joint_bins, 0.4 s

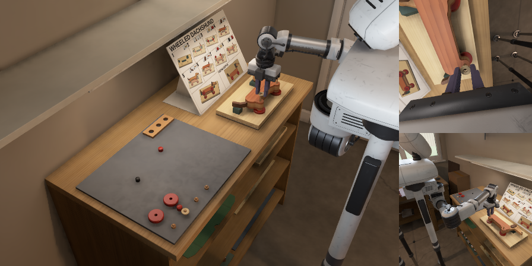R joints 98 98 -81 116 -79 95 -70, 574 -272 117, 0 0 -100, -100 1 0, 23. Torso joints 620. Base. Camera 88 900 956, 42 -64 -64, -84 -54 -1

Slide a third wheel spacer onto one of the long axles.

127 125 122 129 122 124 129 30 128 128 128 128
